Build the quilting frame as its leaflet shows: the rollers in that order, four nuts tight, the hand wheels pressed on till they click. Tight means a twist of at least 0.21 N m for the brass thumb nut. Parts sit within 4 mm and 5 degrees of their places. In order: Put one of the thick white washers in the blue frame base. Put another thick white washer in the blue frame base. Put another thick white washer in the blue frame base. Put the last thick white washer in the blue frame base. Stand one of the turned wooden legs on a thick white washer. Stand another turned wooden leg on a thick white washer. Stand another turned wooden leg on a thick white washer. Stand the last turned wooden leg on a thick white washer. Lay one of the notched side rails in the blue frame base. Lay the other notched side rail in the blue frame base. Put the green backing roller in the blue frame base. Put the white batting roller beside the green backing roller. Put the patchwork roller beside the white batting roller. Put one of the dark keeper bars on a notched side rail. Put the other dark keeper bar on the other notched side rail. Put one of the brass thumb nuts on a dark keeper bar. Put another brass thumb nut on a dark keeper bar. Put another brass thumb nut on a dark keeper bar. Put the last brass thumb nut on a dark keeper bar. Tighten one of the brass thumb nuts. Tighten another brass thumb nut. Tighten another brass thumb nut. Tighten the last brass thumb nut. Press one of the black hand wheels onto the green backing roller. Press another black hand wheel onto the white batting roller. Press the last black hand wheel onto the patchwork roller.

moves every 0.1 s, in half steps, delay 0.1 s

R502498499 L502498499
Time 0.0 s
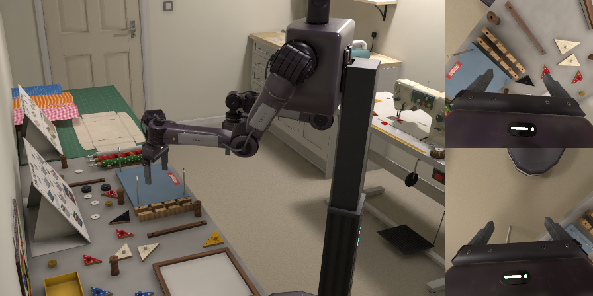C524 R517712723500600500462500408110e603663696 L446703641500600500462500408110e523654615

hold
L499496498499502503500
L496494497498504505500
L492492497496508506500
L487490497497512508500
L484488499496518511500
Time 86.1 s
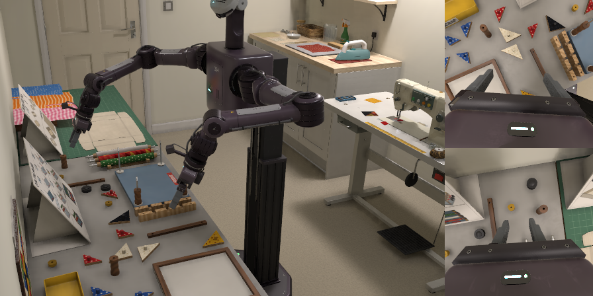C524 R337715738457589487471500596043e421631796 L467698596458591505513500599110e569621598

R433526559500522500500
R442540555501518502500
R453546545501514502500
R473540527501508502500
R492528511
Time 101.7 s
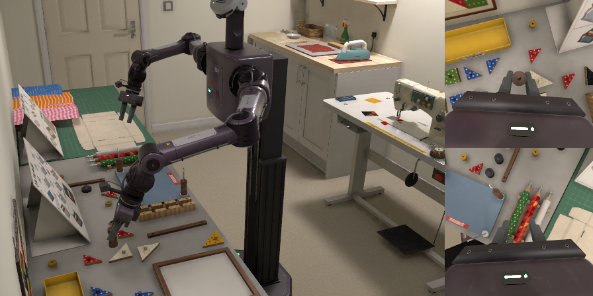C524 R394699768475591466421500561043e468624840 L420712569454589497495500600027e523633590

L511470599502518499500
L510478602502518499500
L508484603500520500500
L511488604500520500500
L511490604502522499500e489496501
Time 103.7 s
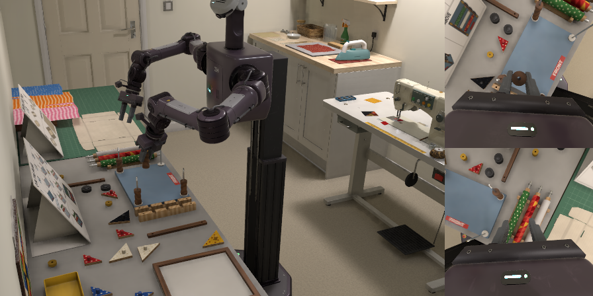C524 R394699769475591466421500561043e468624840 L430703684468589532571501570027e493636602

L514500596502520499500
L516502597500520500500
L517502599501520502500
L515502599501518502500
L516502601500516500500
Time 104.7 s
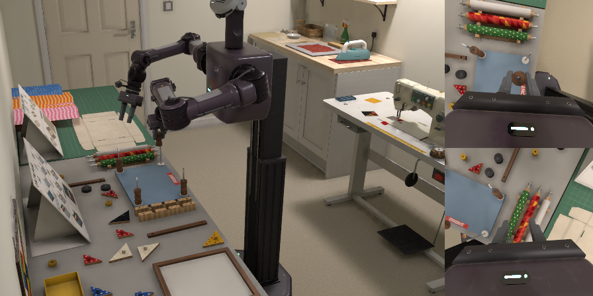C524 R394699769475591466421500561043e468624840 L437704739480589540590500543027e464640640

L506496539
L504498522
L503498512
L503498505
hold
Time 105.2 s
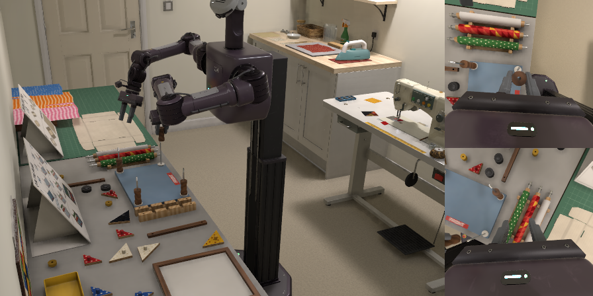C524 R394699769475591466421500561043e468624840 L437704748481589541591500542027e462640646

hold
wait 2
L504498498
L505498496
hold
hold
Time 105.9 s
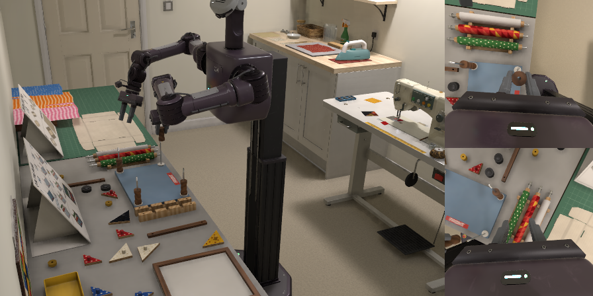C524 R394699769475591466421500561043e468624840 L438704748481589541591500542027e462640646

hold
L498498510
L494500523
L493506526499500503500
L493508521
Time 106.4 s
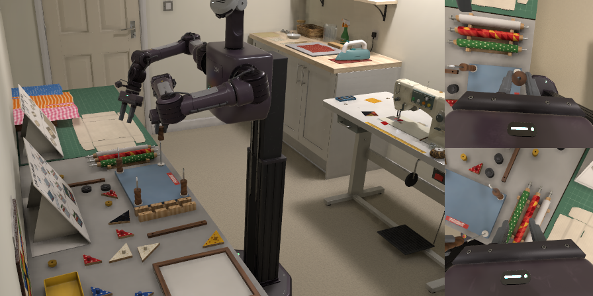C524 R394699769475591466421500561043e468624840 L436704752481589541591500542027e461640650

L496506511
L503506501
L504506498
L503506496
L504506498
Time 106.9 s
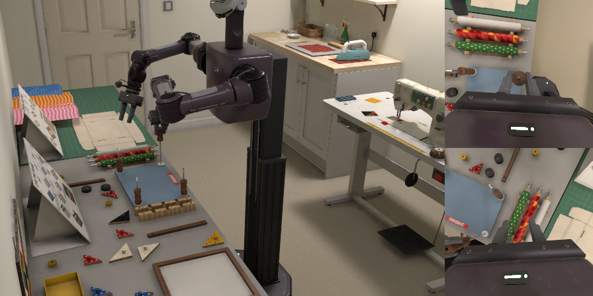C524 R394699769475591466421500561043e468624840 L435707753480589541591501542027e461641651

L502506499
L502506499
L502504499
hold
hold
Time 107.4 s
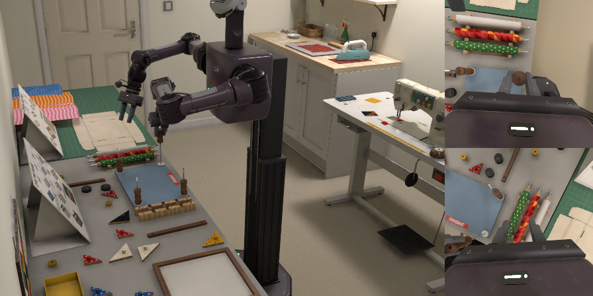C524 R394699769475591466421500561043e468624840 L435708753480589541591501542027e461641651

hold
L504510498
L503526496
L503548496
L505564497
L505570497
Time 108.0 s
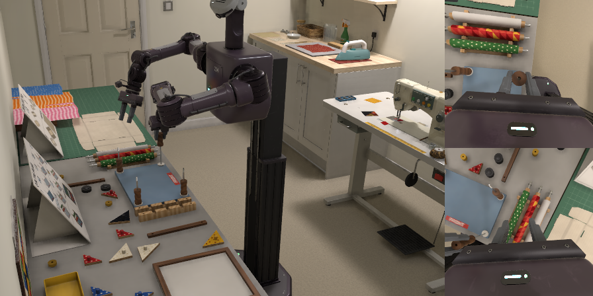C524 R394699769475591466421500561043e468624840 L435716753480589541591501542027e462646652

L504570498
L505564497
L506556495
L505538496
L505520496499502498517
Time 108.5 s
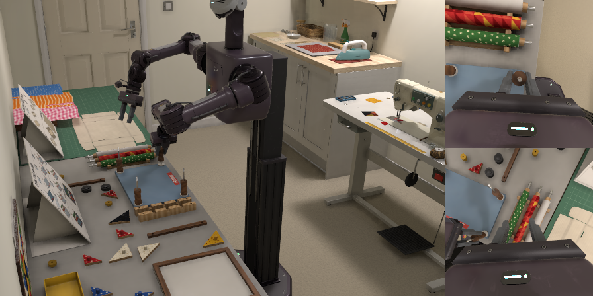C524 R394699769475591466421500561043e468624840 L435734753480589542591501542027e465653653

hold
L504502498500500500500
hold
hold
hold
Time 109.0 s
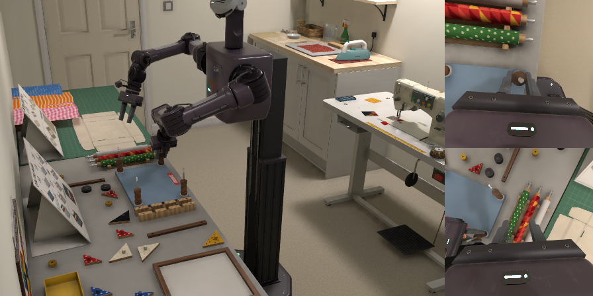C524 R394699769475591466421500561043e468624840 L435736753480589541591501542027e465653653

hold
hold
hold
L502496499
hold
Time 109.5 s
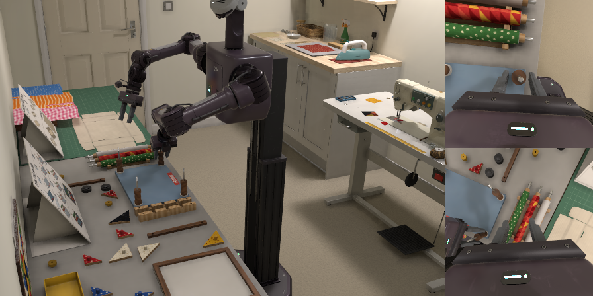C524 R394699769475591466421500561043e468624840 L436735753481589541591500542044e465653653

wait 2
L505486496
L506472490
L507454479498496501500
L510444462497492499491
L511462437496484497500
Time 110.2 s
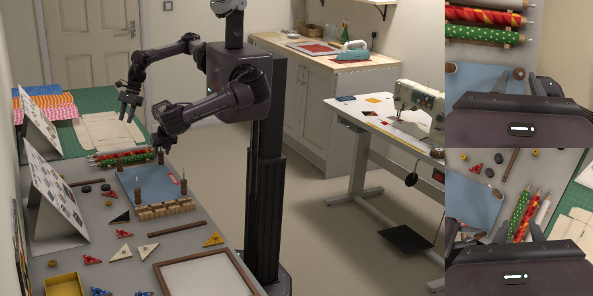C524 R394699769475591466421500561043e468624840 L437728750480589541590501543044e464649647

L511490412493472495500
L507506401490464494500
L507510401489460492500
L511510399488454490500
L512508398488452490500
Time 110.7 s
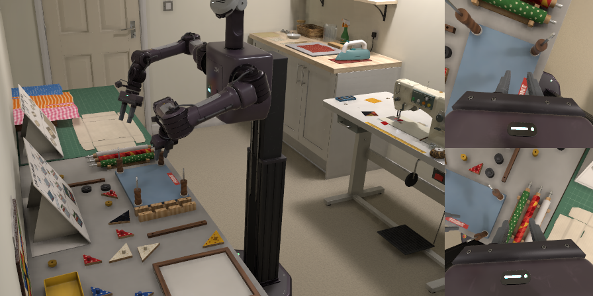C524 R394699768475591466421500561043e468624840 L438726724475593526572500569035e469648632

L512506401490450489500
L510506402491448487500
L510508402492446484500e509470469
L512508403495446485500e503444470
L513508404495448485500e510456466
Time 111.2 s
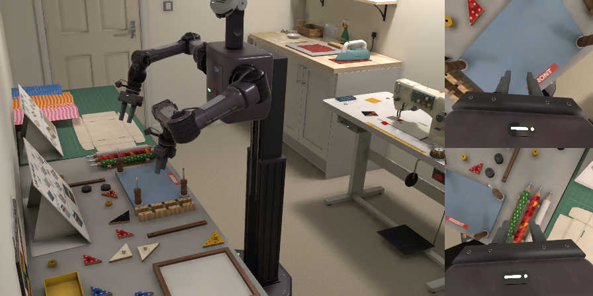C524 R394699769475591466421500561043e468624840 L441728697479597507530500595035e474642621

L513508404497450484500e519464462
L511506405499450485500e527474460
L511504403502452486500e540488454
L512506403502456486500
L514506406501462488500
